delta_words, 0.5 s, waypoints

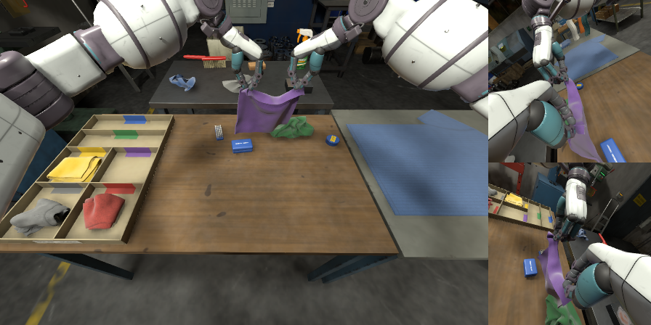R 193 315 609, 0 100 0, -82 0 58, 0, tips 23 57 149, 31 67 153, 6 70 153. L 10 320 616, -1 100 0, -99 -1 -17, 0, tips 22 -52 151, 30 -71 154, 6 -66 153. Base. Head 0 50. Camera 1408, 0 77 64, 100 0 0

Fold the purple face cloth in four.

R left 21 up 9 near 34 tipaway 0 open 1t502516493i499486494m500494497 L left 23 up 12 near 45 tipaway 0t503479491i499517493m500503498 B501500500 E499500
